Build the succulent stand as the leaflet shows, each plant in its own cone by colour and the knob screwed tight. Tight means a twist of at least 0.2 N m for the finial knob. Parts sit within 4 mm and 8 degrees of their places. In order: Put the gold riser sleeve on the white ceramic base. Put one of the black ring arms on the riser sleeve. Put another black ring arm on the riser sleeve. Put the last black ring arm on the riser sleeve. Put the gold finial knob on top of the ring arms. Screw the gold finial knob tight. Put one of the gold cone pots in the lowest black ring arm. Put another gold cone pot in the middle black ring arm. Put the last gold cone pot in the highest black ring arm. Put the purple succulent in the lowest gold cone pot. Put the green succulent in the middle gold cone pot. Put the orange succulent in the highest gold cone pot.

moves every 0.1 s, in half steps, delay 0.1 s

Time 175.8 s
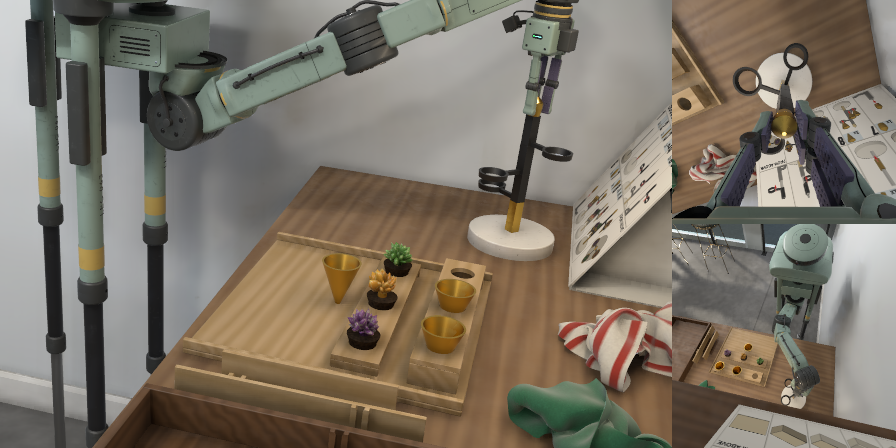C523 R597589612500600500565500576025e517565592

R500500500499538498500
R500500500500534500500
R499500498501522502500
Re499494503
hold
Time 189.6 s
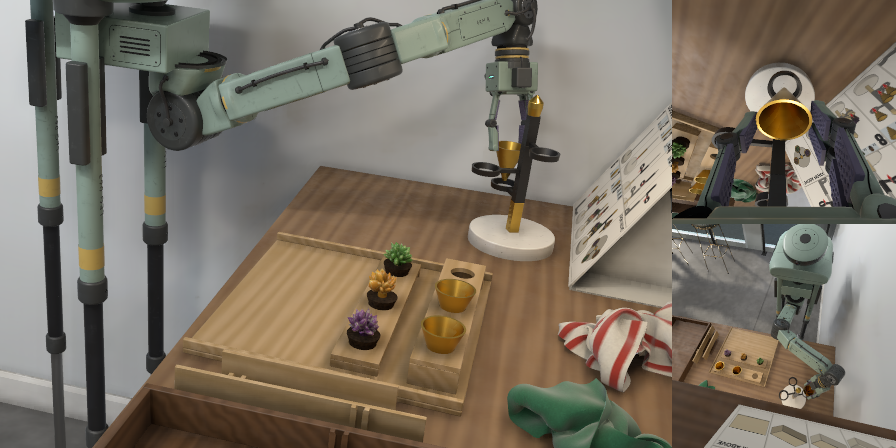C523 R593614630509596472595500531058e520571590

R502532499
R502534499
R501534497
R501530497
R500524500
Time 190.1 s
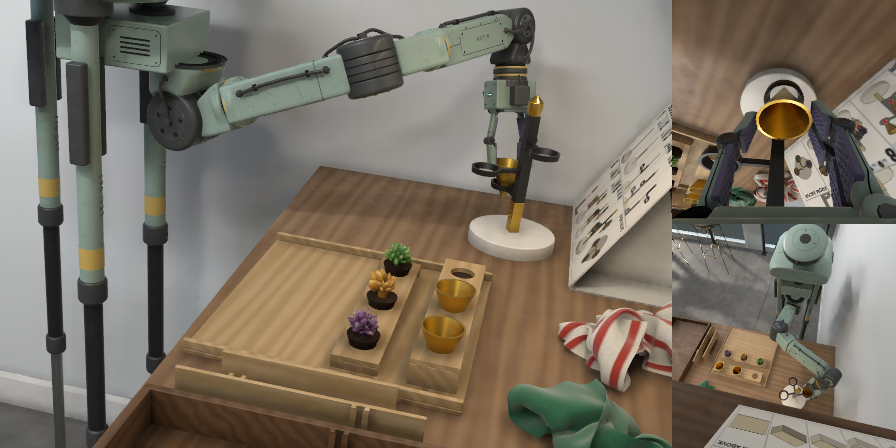C523 R594623630509596472595500531058e521575588

R501518502e502502499
R501510502
R498502501
R498500501
hold
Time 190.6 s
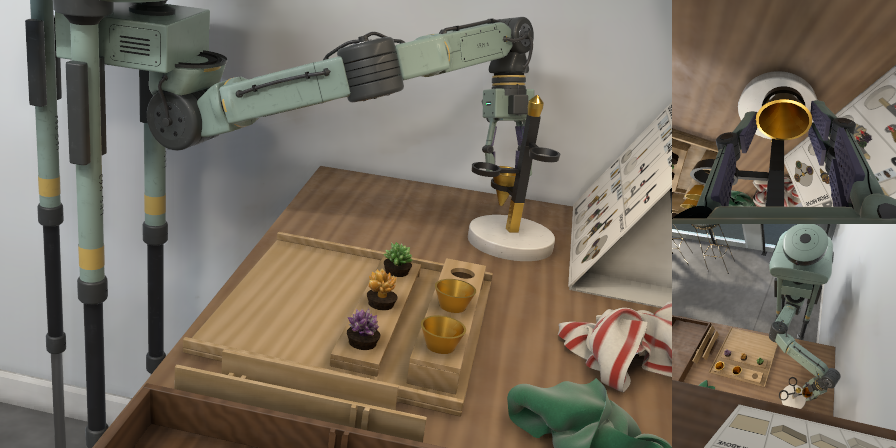C523 R594626630509596472595500531058e521576587

hold
R500502500
R502504499
R502506499
R500506500
R500506500
R502506499
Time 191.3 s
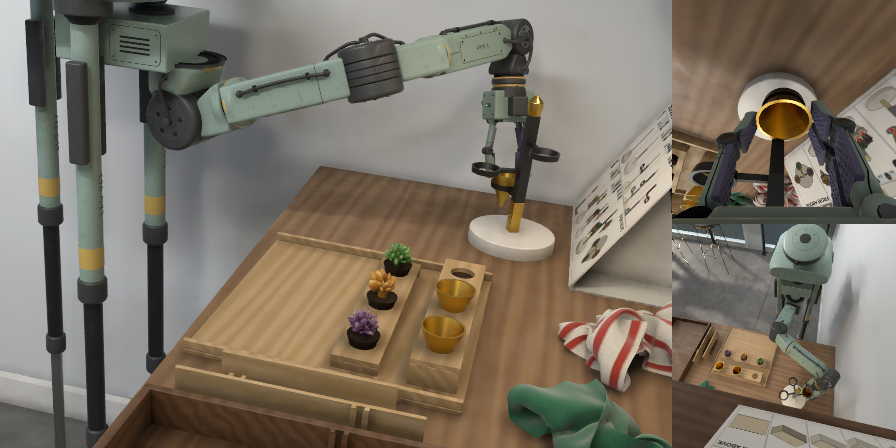C523 R594627630509596472595500531058e521577587

hold
hold
R502508499
R499510498
R499512498
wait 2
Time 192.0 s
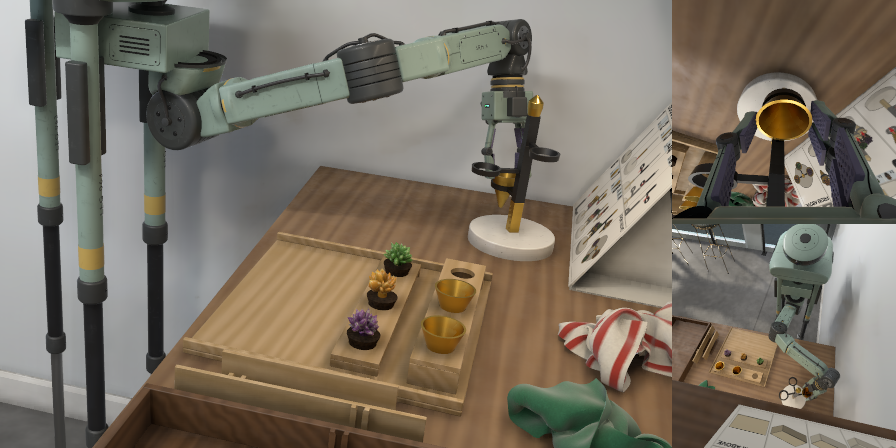C523 R594627630510595472595499531058e521577587

R502510499
R502508499
R502504499
R500500500
R500498500
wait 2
R500498500500500500517
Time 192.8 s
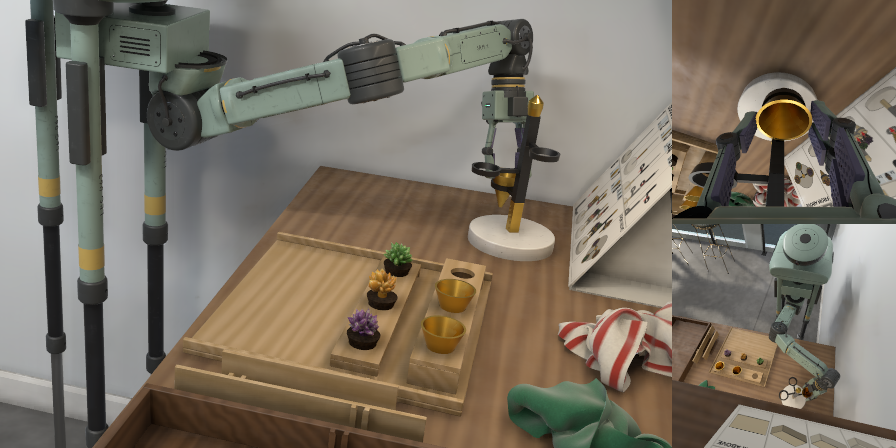C523 R594627630509596472595500531058e521577587

hold
hold
hold
hold
hold
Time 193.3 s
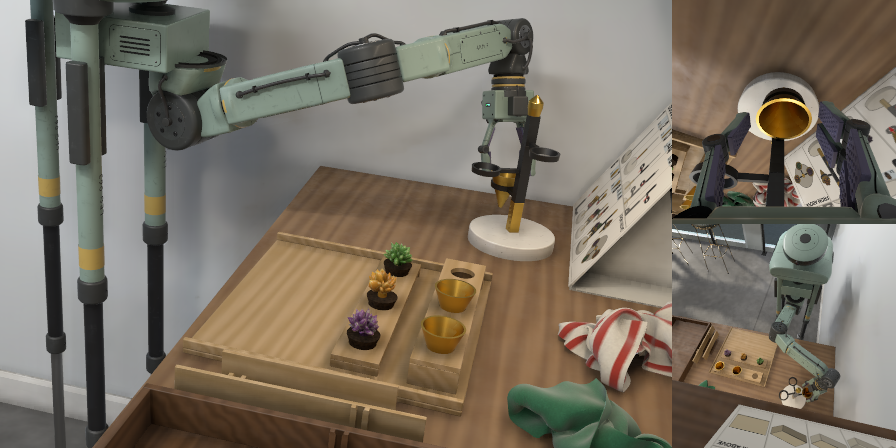C523 R594627630509596472595500531075e521577587

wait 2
R496480506
R489458511
R473438518500498500500e486464508
R457430516500496500500
R436432503500490500500
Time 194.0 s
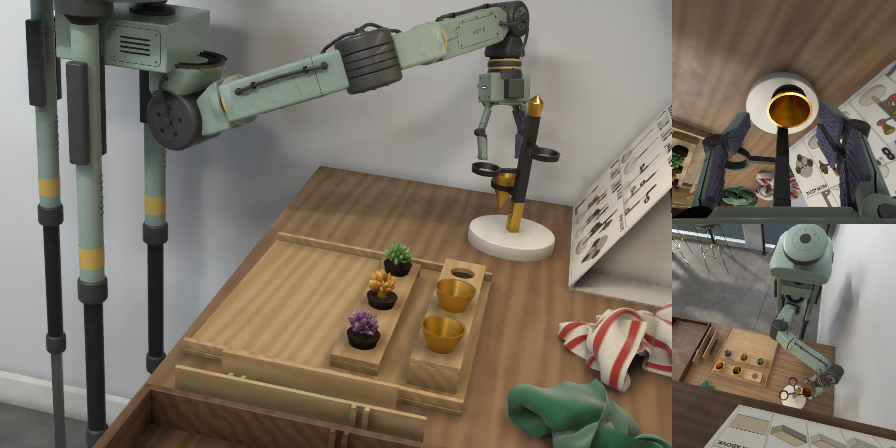C523 R590617633510596472595500532075e520573588

R425446486498486501500
R421462461499482503500e445468434
R423476445501480502504
R430490431501480502500
R436500425499480503500
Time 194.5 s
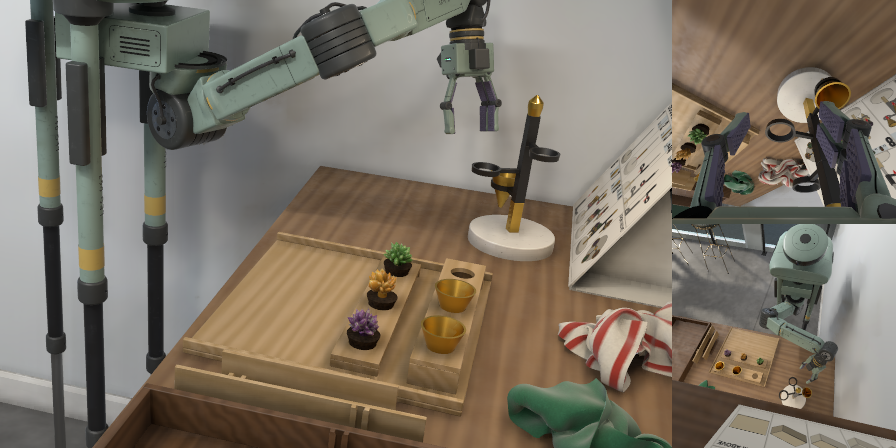C523 R570605625515595474589499546078e507563574

R444504417499482503500e432508420
R450504410501482502500
R459504407501480502500
R465508404499480503500e429530432
R469510405499480503500
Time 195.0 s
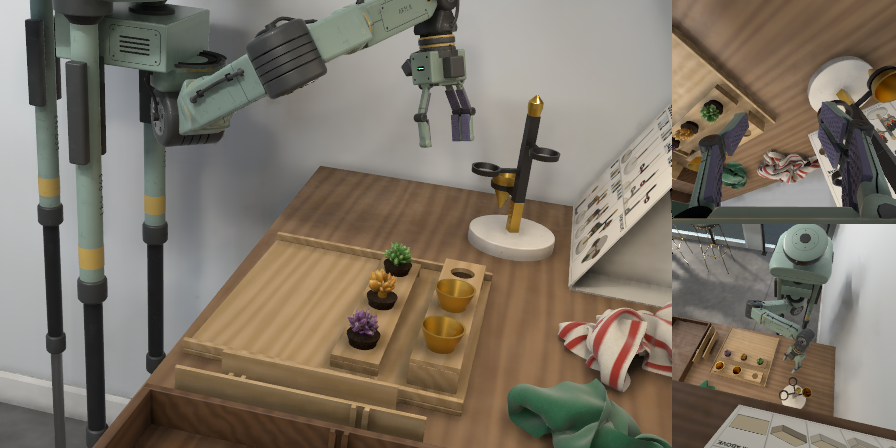C523 R557606602519595477579499562079e488567552

R472510406501480502500
R478510401501480502500e430538451
R481510397498480501504
R484512398498480501500
R488514403498482501500e444540469
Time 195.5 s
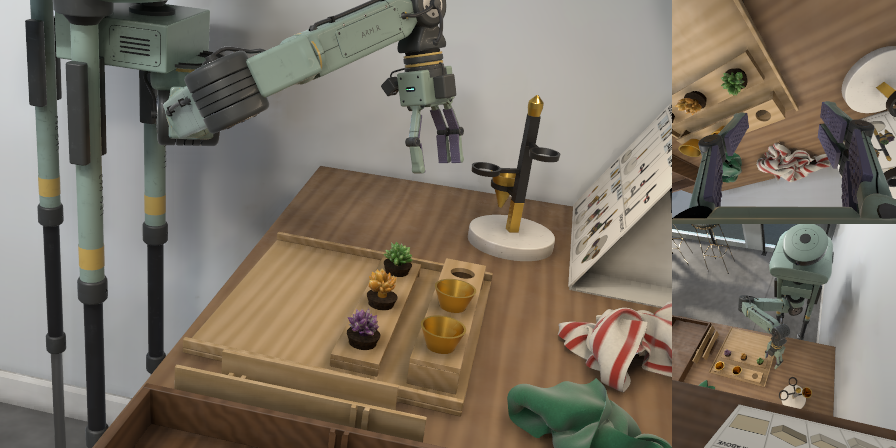C523 R550609576523596481565500576080e469577538

R495514400498482501500e445530477
R498514401500480500500e443506487
R502516402500480500500e449506491
R505516403498482501500
R509522401498486501503
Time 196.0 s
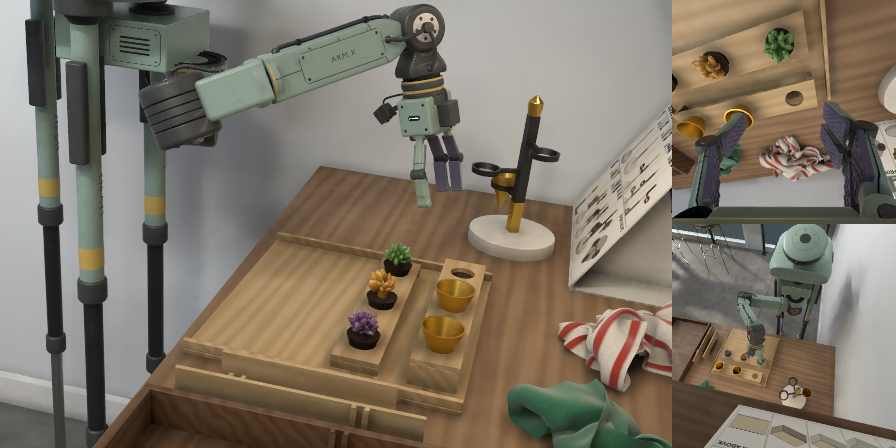C523 R549613549525596485550500586083e454584532

R511526402499490498500e487528490
R516532402
R519536410499498498496
R523540434498500501500
R519534462
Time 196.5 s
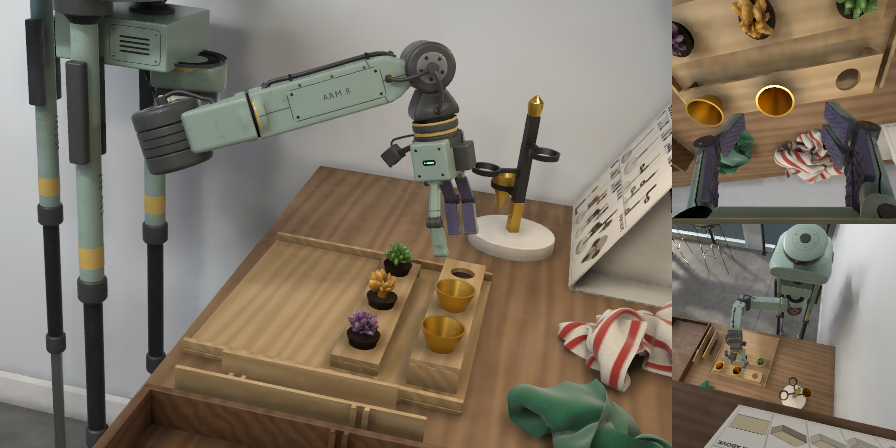C523 R553621524526596487545500590083e452592529

R511520485
hold
hold
hold
R500500500
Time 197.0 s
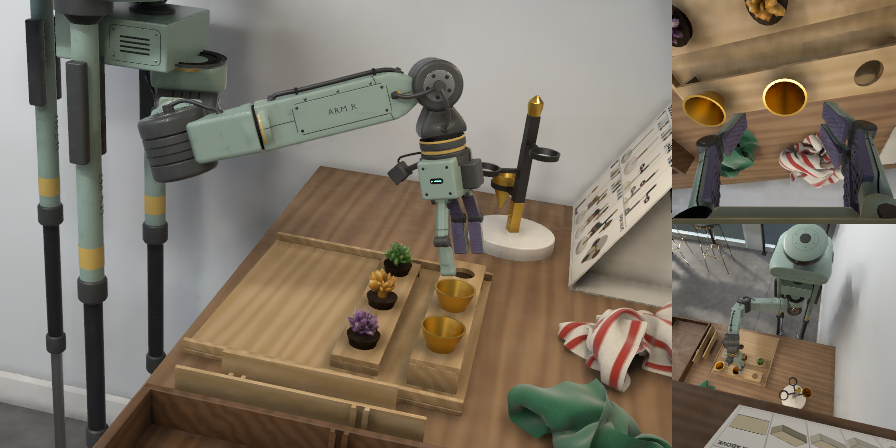C523 R555625521526596486545501589082e454595529

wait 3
R501508502e496498500
R501516502
R500526500502500499500
R502534499
R502536499
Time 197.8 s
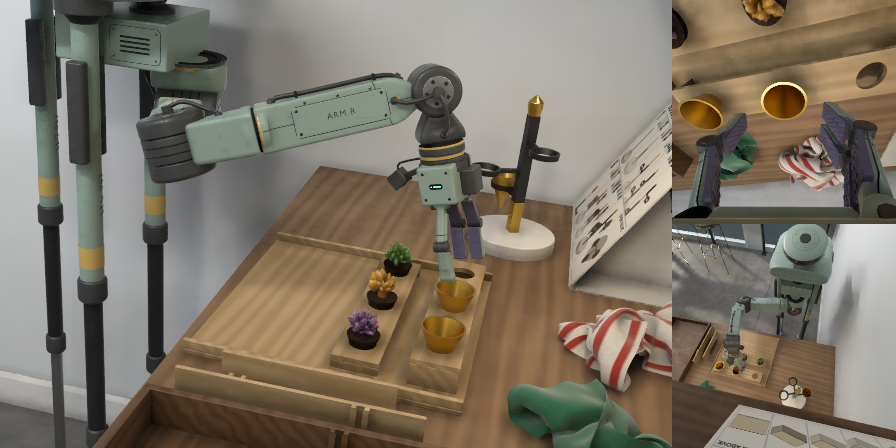C523 R555628521526596487545500589082e453596529

R500534500
R500528500
R502522499
hold
hold
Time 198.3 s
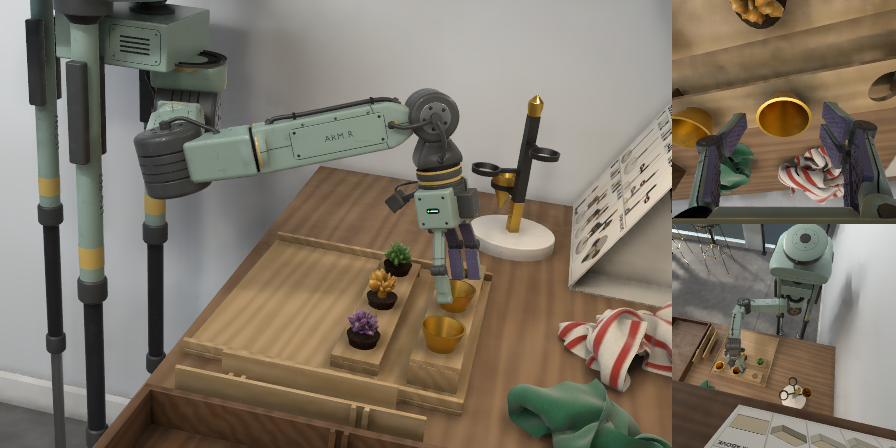C523 R556636520526596487545500589082e452601528

hold
R500500500500500500485
hold
R498500501
hold
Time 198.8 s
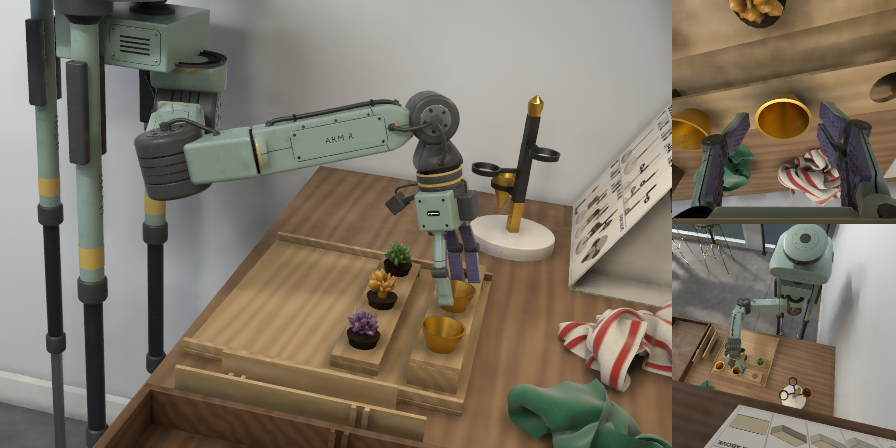C523 R556636521526596487545500589073e452601528

R500500500
hold
R500500500500500500487
hold
R500500500
hold
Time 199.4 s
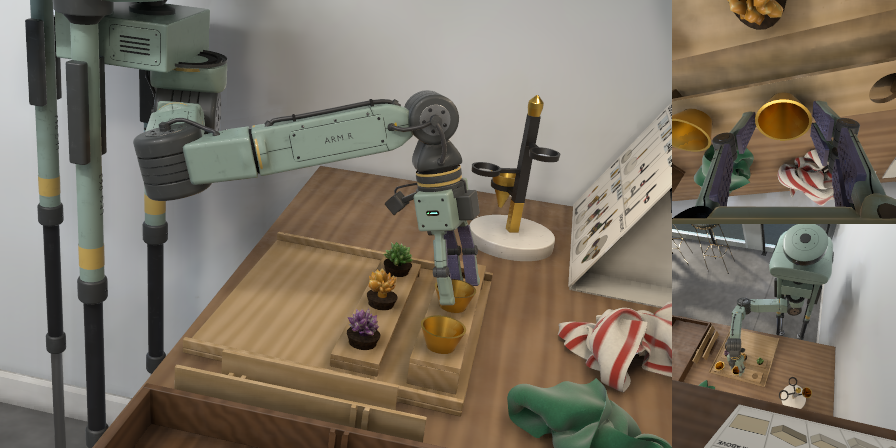C523 R555636521526596487545500589059e452601528

hold
hold
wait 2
R500482500e499484503
R500460500
R500434504
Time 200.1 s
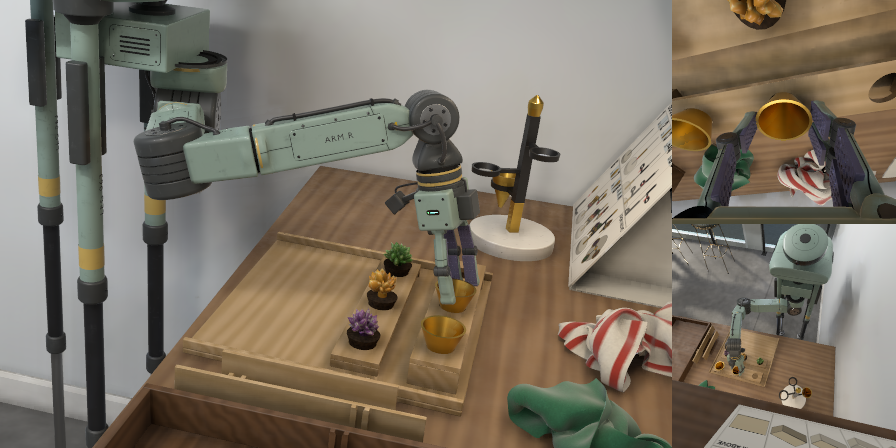C523 R556635521526596487545500589058e452600528

R501420513500498500500
R501420528500492500500e510456509
R501428545500488500500
R502438558500486500500
R503444566500484500500
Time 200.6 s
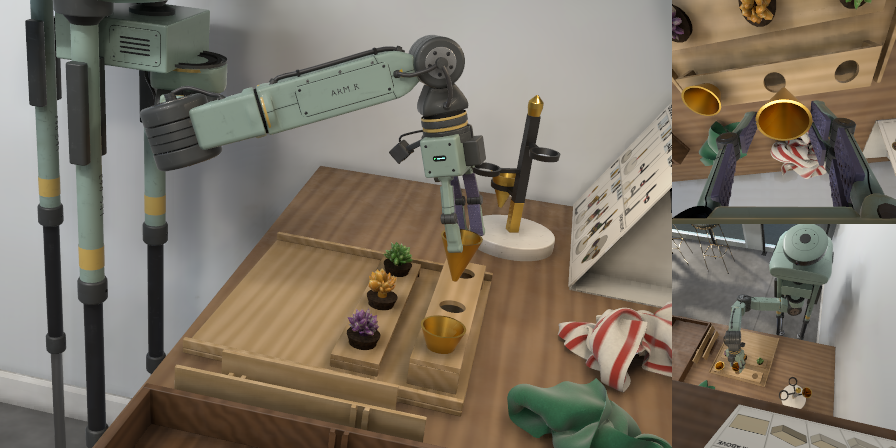C523 R556616526527596488541500591058e455590530

R507452573500484500500e517470510
R509460579500484500500
R509464579500484500500
R508468581500484500500e524480512
R510472580502484499500
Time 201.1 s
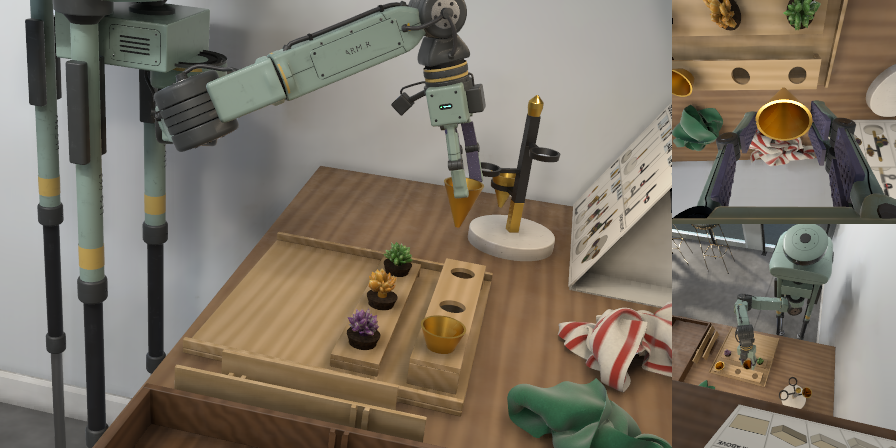C523 R557603546529595492527500596058e460583533

R513474583502484499500e532478515
R517478584501484502500
R519478587500484500500
R520482589500484500500e542482522
R520488589500484500500
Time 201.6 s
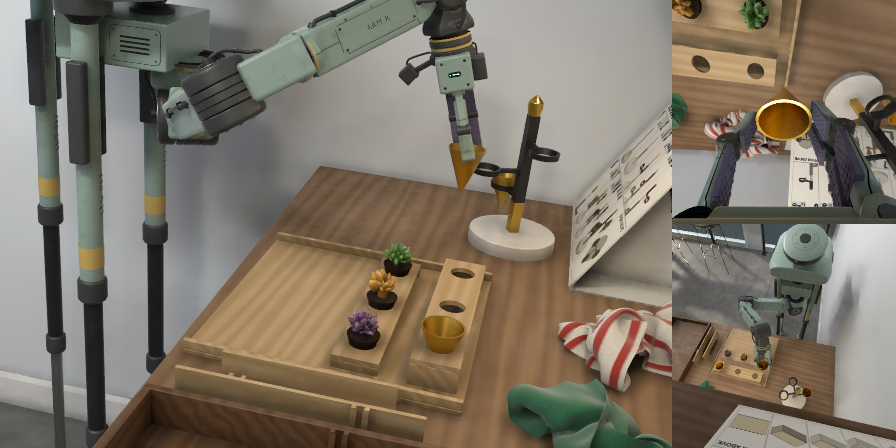C523 R561596569530595496512500599058e469578537

R524492590502484499500
R529494585502484499500e550486527
R534498581500486500500
R537502578500486500500
R539506579501488497500e554494536
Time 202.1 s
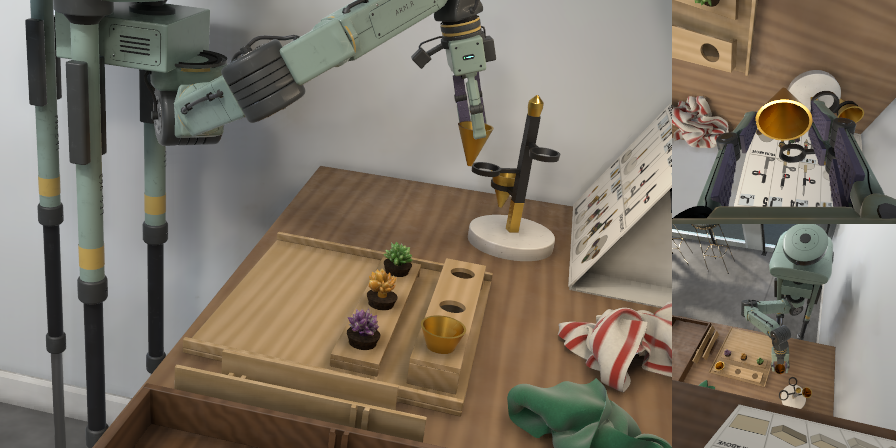C523 R568594592529596500498500600058e482574545

R540510575501492497500
R534512555
R529514538500498500500
R517510519
hold
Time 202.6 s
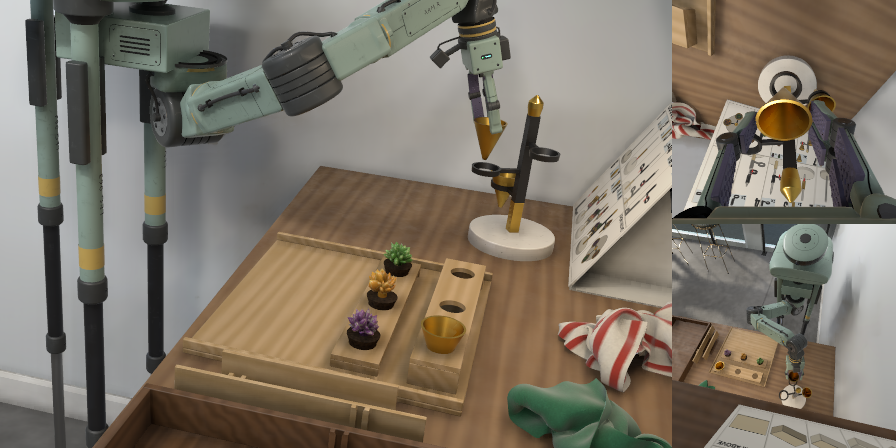C523 R578597609530595502492500600058e495573554

hold
R499500498
hold
hold
R500506500
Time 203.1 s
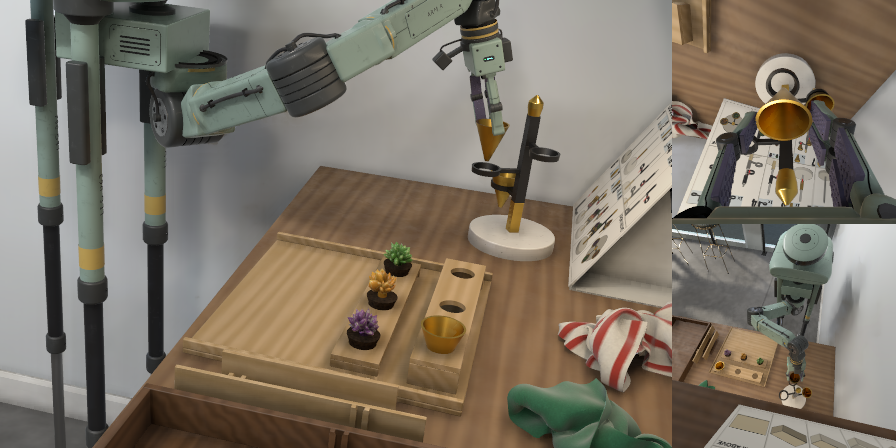C523 R578598609530595503491500600058e496574554

R501514497
R501524497e495506493
R502530499
R502534499
R502536499
